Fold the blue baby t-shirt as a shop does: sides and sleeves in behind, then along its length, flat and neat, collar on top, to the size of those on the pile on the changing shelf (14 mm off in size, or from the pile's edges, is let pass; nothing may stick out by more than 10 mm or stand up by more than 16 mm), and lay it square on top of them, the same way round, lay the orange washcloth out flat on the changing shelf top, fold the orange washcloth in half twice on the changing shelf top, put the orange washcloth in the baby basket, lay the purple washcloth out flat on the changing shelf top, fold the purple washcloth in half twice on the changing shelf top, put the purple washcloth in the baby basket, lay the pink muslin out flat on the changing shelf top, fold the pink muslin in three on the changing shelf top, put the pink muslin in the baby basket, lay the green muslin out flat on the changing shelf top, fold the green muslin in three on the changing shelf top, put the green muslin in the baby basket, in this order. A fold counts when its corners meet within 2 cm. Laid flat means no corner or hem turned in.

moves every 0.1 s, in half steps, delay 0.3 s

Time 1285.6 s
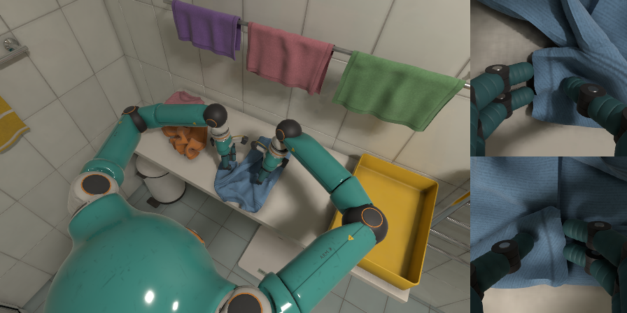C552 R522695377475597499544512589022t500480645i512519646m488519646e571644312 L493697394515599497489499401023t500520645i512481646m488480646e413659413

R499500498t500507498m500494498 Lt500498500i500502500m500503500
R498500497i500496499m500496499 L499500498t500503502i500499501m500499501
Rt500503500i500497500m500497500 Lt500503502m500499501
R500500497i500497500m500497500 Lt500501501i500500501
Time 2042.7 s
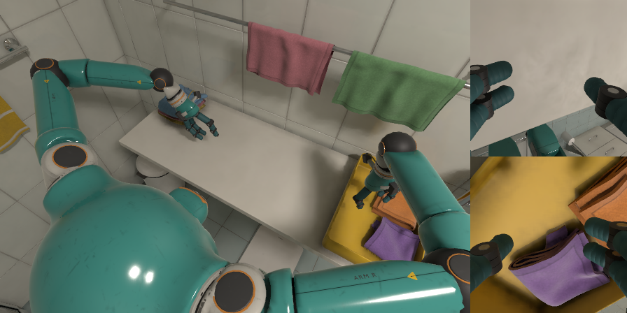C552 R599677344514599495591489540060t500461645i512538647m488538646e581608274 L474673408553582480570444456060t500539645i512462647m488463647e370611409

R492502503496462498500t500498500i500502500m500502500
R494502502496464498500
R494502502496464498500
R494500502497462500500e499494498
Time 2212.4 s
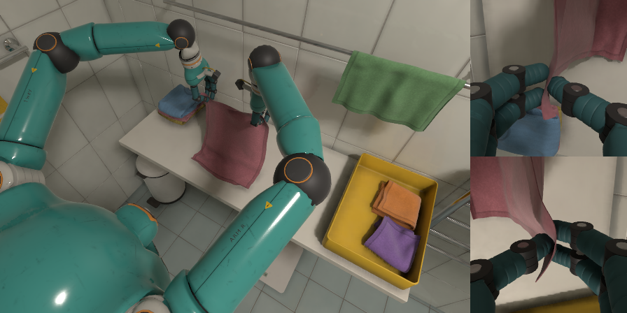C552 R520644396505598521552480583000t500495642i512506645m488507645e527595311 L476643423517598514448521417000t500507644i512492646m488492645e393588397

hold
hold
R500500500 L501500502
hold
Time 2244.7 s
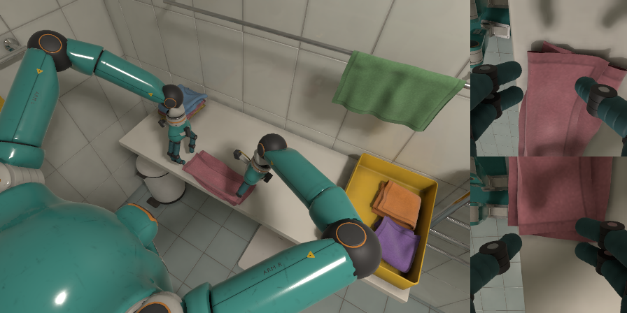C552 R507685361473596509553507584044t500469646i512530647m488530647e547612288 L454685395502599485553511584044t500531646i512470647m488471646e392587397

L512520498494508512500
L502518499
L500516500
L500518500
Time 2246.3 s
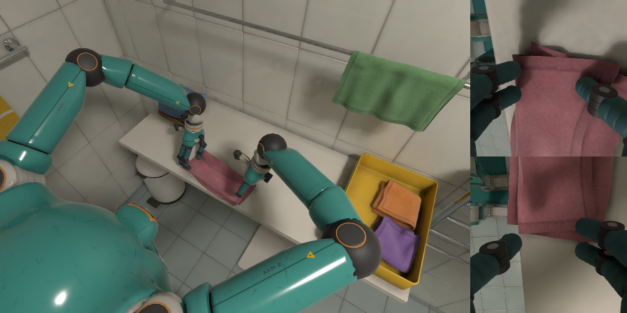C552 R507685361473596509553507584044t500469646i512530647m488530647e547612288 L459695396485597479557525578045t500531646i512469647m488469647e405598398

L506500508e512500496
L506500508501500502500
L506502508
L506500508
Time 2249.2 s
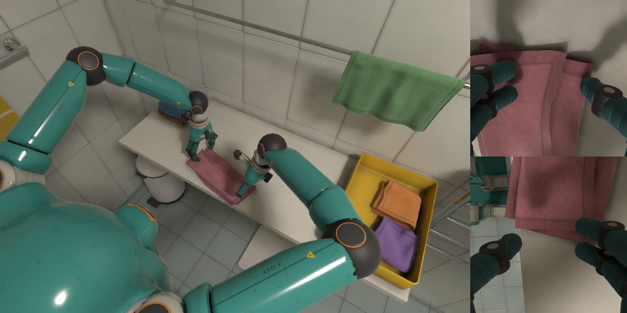C552 R507685361473596509553507584044t500469646i512530647m488530647e547612288 L468695406498600498570503571053t500535646i512466647m488466647e407596396

L501504502t500496499i500504499m500504499
Lt500492499i500507499m500507499
L502500503t500487497i500510498m500510498
L502500503t500485497i500512498m500511498
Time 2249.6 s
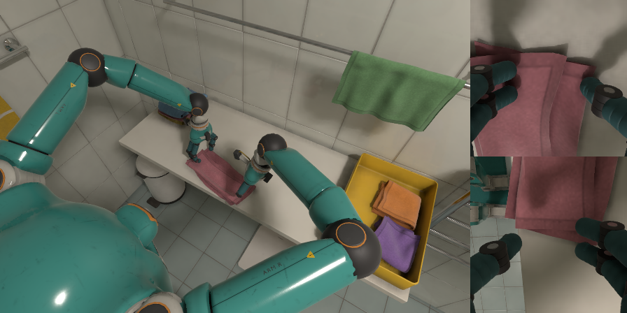C552 R507685361473596509553507584044t500469646i512530647m488530647e547612288 L468697406498600498570503571053t500535646i512466647m488466647e408597396

L502500503m500509499
L502500503t500496500m500505500
L504500502t500502501i500500501m500500501
L504500502t500506502i500496501m500496501
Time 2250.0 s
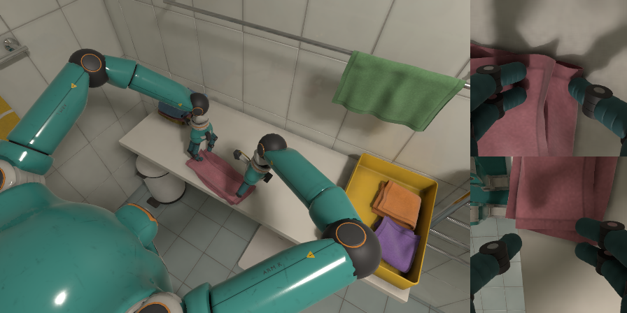C552 R507685361473596509553507584044t500469646i512530647m488530647e547612288 L468697407498600498570503571026t500520643i512478645m488477645e408598396

L502500503498500501500t500508503i500494502m500494502
L502500503t500505502i500497501m500497501
L502502503
L502502503i500499500
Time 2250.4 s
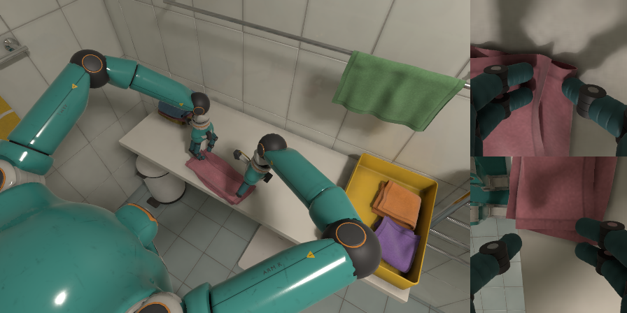C552 R507685361473596509553507584044t500469646i512530647m488530647e547612288 L469697407497600498570503571027t500522644i512478645m488478646e409598396

L502500503t500494498i500504499m500504499
L502498503t500489497i500508498m500509498
L501488502t500485495i500511497m500512497
L500480500498500501500t500503502i500498501m500498501
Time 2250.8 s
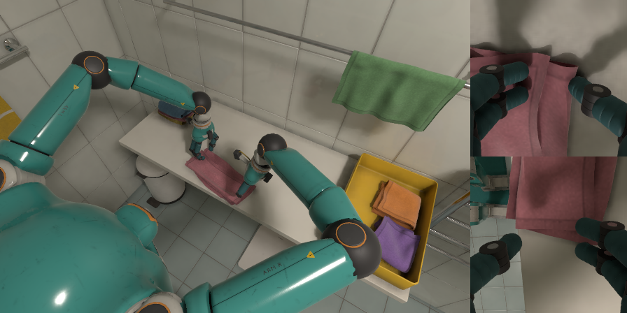C552 R507685361473596509553507584044t500469646i512530647m488530647e547612288 L470697408497600497570504571033t500525645i512476646m488475646e409599396

L500474500t500509503
L500476500
L500484500t500504501
L500494500
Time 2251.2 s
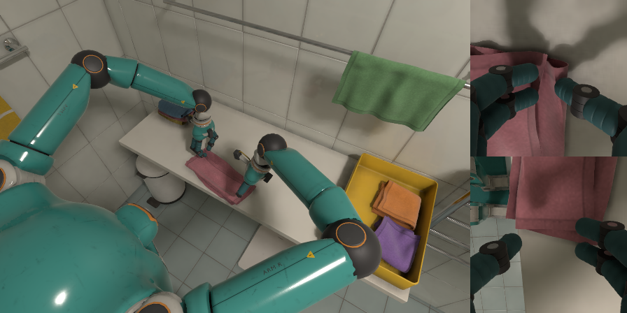C552 R507685361473596509553507584044t500469646i512530647m488530647e547612288 L470694408497600497570505571019t500517644i512481645m488482645e409598396

hold
hold
L490504500497500502500i500501500m500501500
L480508498494500505500t500499500i500499500
L479510496494500505500t500496499i500502500m500503499
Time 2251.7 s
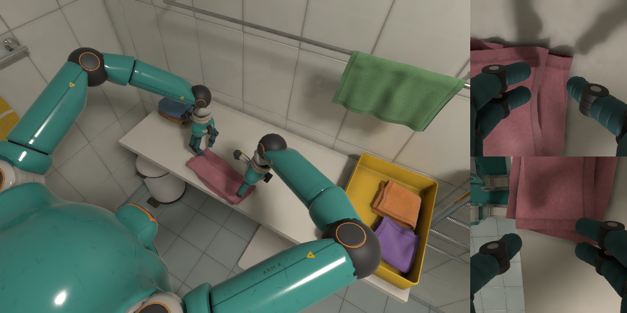C552 R507685361473596509553507584044t500469646i512530647m488530647e547612288 L470692408496600497570505571030t500524645i512477646m488477647e408597396

L485508497495500507500t500499500i500501500m500501500
L492508499
L497510500m500499500
L500510500m500499500
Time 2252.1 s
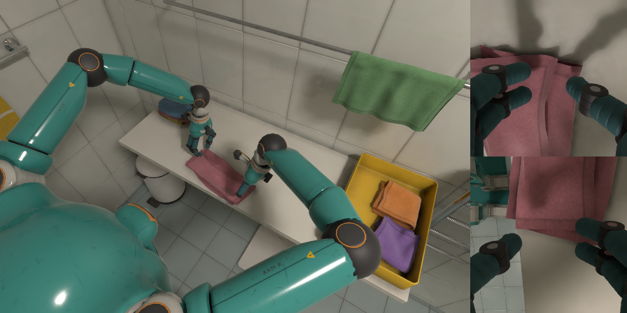C552 R507685361473596509553507584044t500469646i512530647m488530647e547612288 L466693407493600493570510571026t500522645i512478646m488479646e407598397

L500510500
L500510500
L500508500
L500504500
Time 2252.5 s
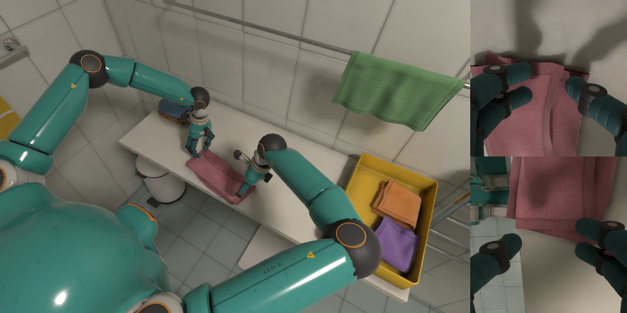C552 R507685361473596509553507584044t500469646i512530647m488530647e547612288 L466695407492599492570511571027t500522645i512478646m488478646e407599397

L500502500
hold
hold
L499500498498500501500i500499500
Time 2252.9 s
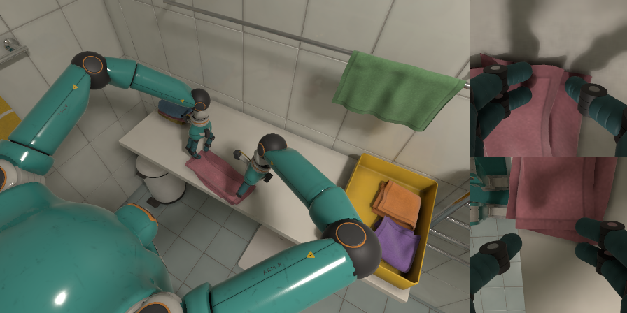C552 R507685361473596509553507584044t500469646i512530647m488530647e547612288 L466696407492599492570511570027t500522645i512478646m488478646e408600397

Lt500496499i500502500m500502500
L499500498498500501500t500497500m500503500
L498500497497500502500t500497500m500502500
L498500497t500494498i500505499m500505499
L499500498497500502500t500497500i500504500m500504500
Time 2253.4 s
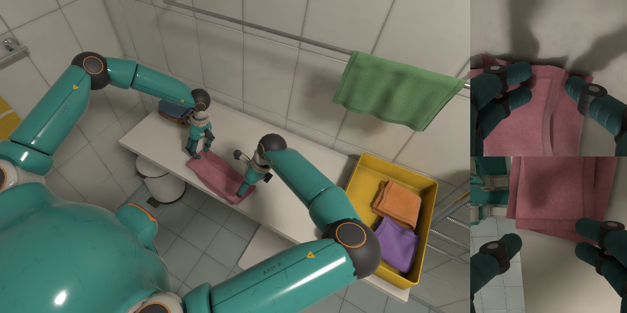C552 R507685361473596509553507584044t500469646i512530647m488530647e547612288 L466696407491599492570512570025t500521645i512479646m488479646e408600397

L496500498i500504501
L496500498497500502500t500499500i500501500m500501500
L496500498t500492497i500505498m500505498
L499500498498500501500t500487496i500509497m500509497
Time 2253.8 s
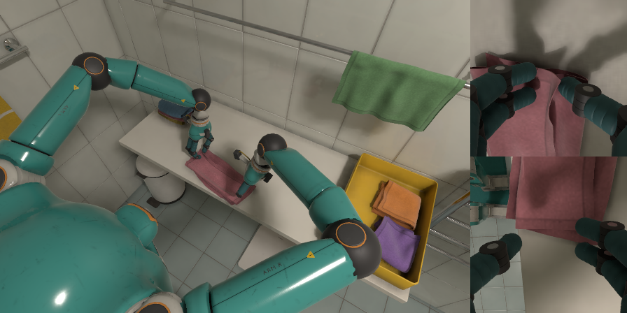C552 R507685361473596509553507584044t500469646i512530647m488530647e547612288 L465696407490599490570515570016t500516644i512483646m488483646e408601397

L498500497498500504500t500490496
Lt500504503i500499502m500499502
L498500497500500500500i500495502m500495502
L498498497502500496500t500501501i500500501m500499500
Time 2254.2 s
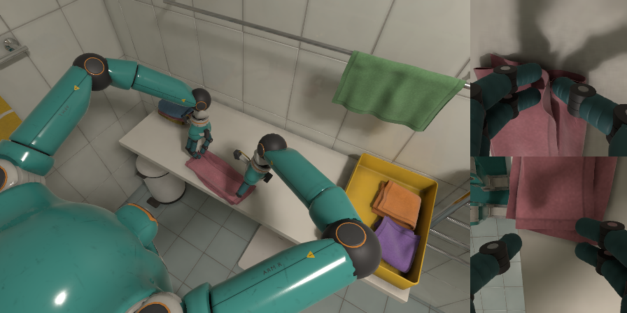C552 R507685361473596509553507584044t500469646i512530647m488530647e547612288 L464696406488599488570517570005t500510643i512488645m488488645e408601397

R500500500 L498498497503500495500t500492497i500506498m500506498
L498498497505500496500
L498498497505500496500t500499502i500503501m500501502
L499498498505500496500t500501503m500500502e496484495
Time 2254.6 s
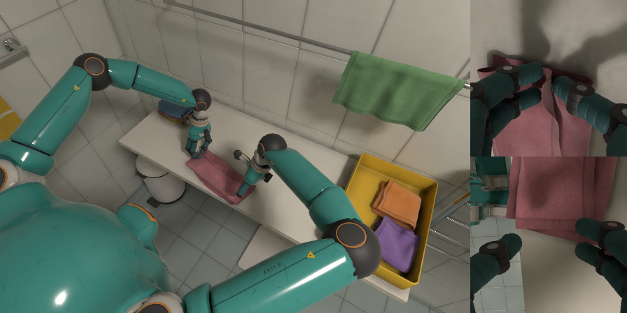C552 R507685361473596509553507584044t500469646i512530647m488530647e547612288 L464696405488599488570517570007t500512645i512487646m488487646e408601397

Lt500500502i500502501m500502501
Lt500497500i500504500m500504500
Lt500495500i500505500m500505500
Li500505500m500505500
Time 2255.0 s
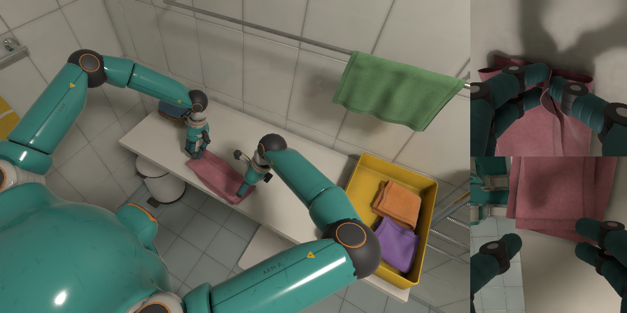C552 R507685361473596509553507584044t500469646i512530647m488530647e547612288 L463696405491599491570512570000t500507645i512492646m488490646e406598397

Lt500495500i500506500m500506500
Lt500499499m500507499
Lt500493497i500506497m500505498
Lt500486494i500510495m500509496
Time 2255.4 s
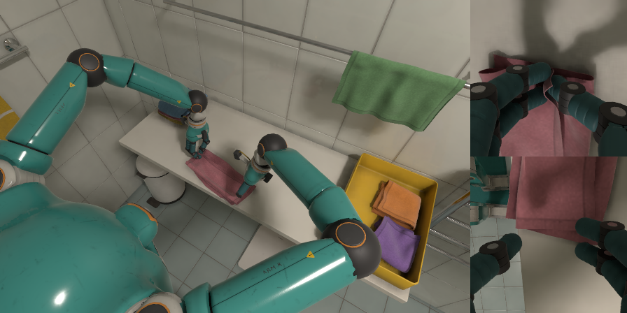C552 R507685361473596509553507584044t500469646i512530647m488530647e547612288 L463696405491599492570512570000t500506647i512494648m488493647e406598397

Lt500481491i500513493m500511494
Lm500512494
hold
L500500500
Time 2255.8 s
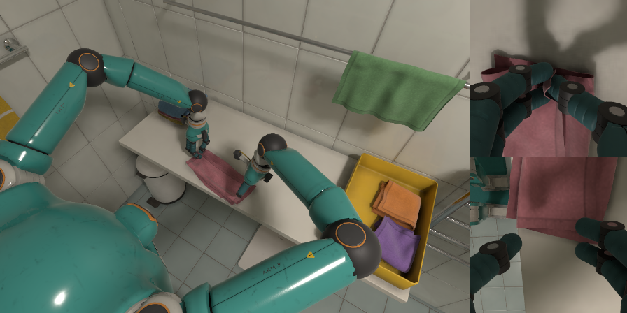C552 R507685361473596509553507584044t500469646i512530647m488530647e547612288 L463696405491599492570512570000t500505647i512495648m488496647e406598397

L500494500
L501488502
L501484502
L502484503
L504488502
L504492502
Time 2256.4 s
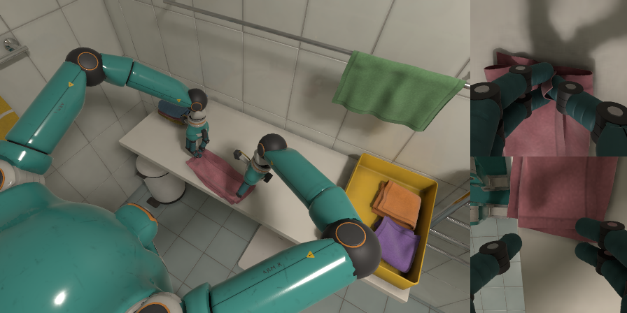C552 R507685361473596509553507584044t500469646i512530647m488530647e547612288 L464694405491599492570512570000t500505647i512496647m488496647e406597397

L505496503
L507498505
L509500505
L511502504
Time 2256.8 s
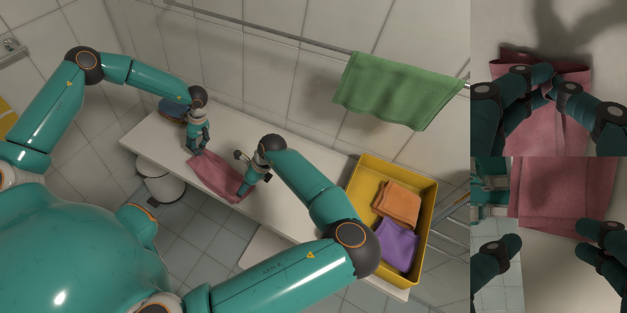C552 R507685361473596509553507584044t500469646i512530647m488530647e547612288 L464692405491599492570512570000t500505647i512496647m488496647e406596396

L512502506
L511502507
L511500507
L509502505
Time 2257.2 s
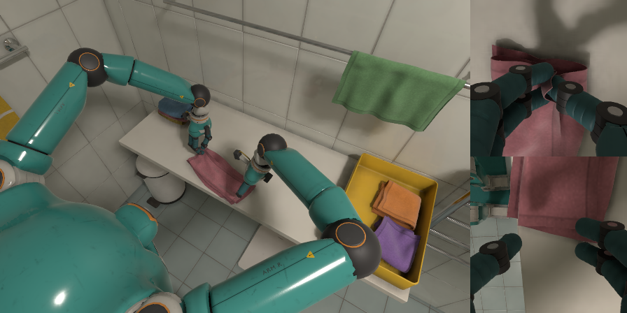C552 R507685361473596509553507584044t500469646i512530647m488530647e547612288 L467692407491599492570512570000t500505647i512496647m488496647e408598396

L507502505
L505502503
L503506500
L500510500
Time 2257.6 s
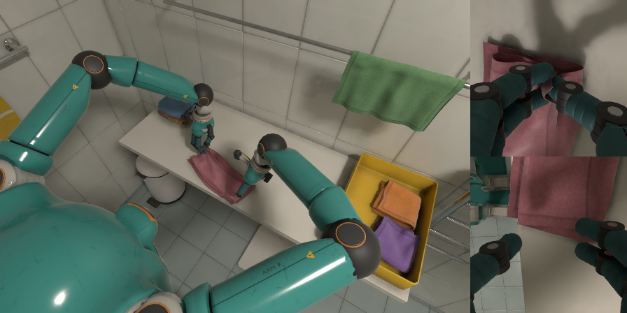C552 R507685361473596509553507584044t500469646i512530647m488530647e547612288 L469692408491599491570512570000t500505647i512496647m488496647e410599396

L498512501
L498512501
L498508501503500498500t500488494i500509496m500508496
L500504500505500493500t500494496i500505497m500505497
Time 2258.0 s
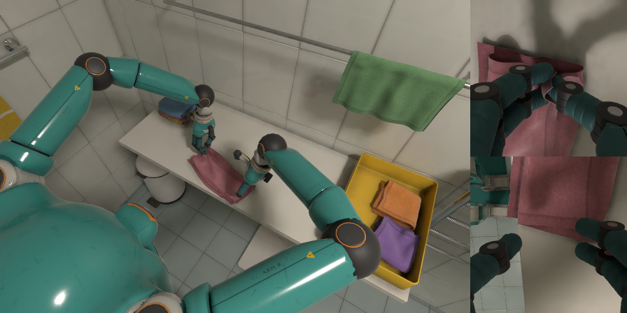C552 R507685361473596509553507584044t500469646i512530647m488530647e547612288 L469694408491599492570512570000t500505647i512496647m488496647e410600396

L501500502507500492500t500507499i500493499m500493499
L501500502507500492500t500502499i500500499m500499500
L504498502508500494500t500509499i500491499m500491500
L507498505508500494500t500503500i500497500m500497500
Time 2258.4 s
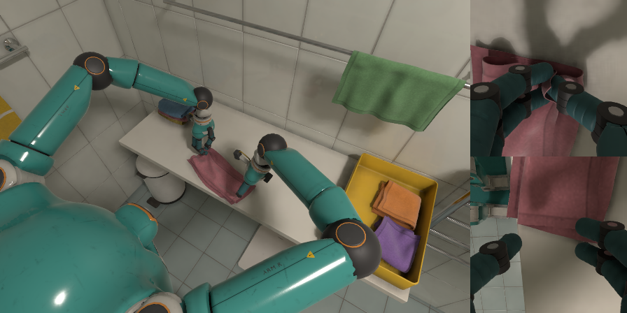C552 R507685361473596509553507584044t500469646i512530647m488530647e547612288 L469695409495600495570507571000t500506646i512494647m488495646e409599396

L507500505507500492500t500510500i500490500m500490500
L505500506507500492500t500503500i500497500m500497500
L505498506506500495500t500506500i500494500m500494500
L508498507505500496500t500503500m500497500
